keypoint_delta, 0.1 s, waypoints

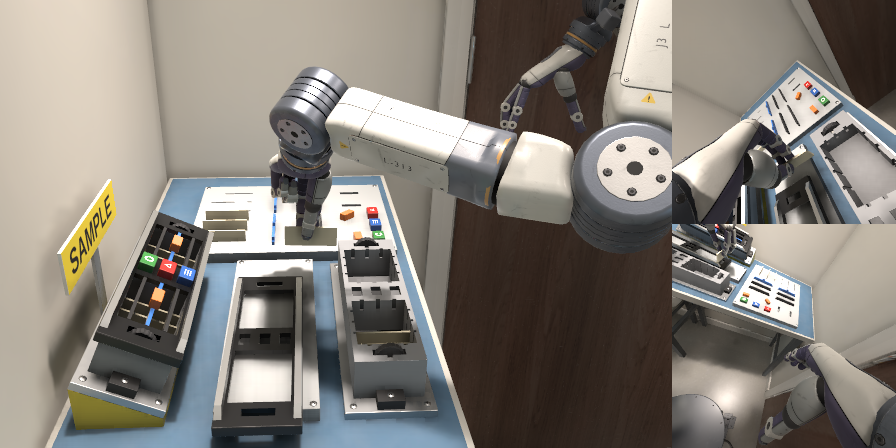R 360 332 1071, 9 98 -18, -97 13 20, 96, tips 15 -12 123, 21 106 124, 4 106 125, -13 107 122, -28 104 102. L -35 385 785, -10 100 2, 6 3 -100, 0, tips 15 -40 124, 23 -53 126, 6 -54 125, -10 -43 56, -22 -42 51. Base. Camera 470, 0 44 90, 100 -1 0

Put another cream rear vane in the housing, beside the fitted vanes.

R500501500499500500500499501 L518500473502499490501500499t502487496i499507497m499504498r500500500l500500500 B500500500
